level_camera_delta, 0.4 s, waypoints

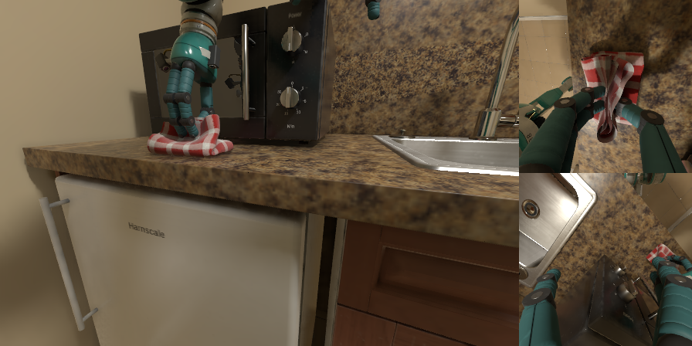R 127 -180 376, 0 100 0, -92 0 -39, 126, tips 0 -75 146, 12 74 147, -12 74 147. L -117 16 356, -9 97 -23, 35 25 90, 3, tips 0 13 147, 12 -7 148, -12 -6 148. Camera 969, 0 26 97, 100 0 0

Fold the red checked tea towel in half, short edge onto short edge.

R500500500 L497490494502500499497t500486494i500510496m500509496
